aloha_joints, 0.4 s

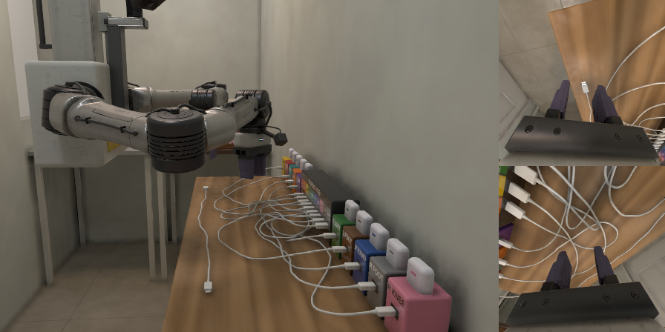R joints 81 46 -76 113 86 -100 109, 479 -205 109, 1 -2 -100, -68 -73 1, 40. L joints 92 31 -90 132 -89 92 -11, 350 87 106, 2 5 -100, 93 -36 0, 40. Torso joints 271. Base. Camera 394 -1189 333, 8 98 -21, 100 -8 1
[1.610, 0.549, -1.579, 2.303, -1.545, 1.610, -0.191, 0.42, 1.416, 0.808, -1.334, 1.980, 1.502, -1.742, 1.898, 0.42, 0.271, 0.000, 0.000, 0.000]

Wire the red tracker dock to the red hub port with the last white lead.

[1.586, 0.421, -1.598, 2.229, -1.565, 1.600, 0.064, 0.42, 1.403, 1.065, -1.324, 2.068, 1.523, -1.720, 1.933, 0.42, 0.271, 0.000, 0.000, -0.001]
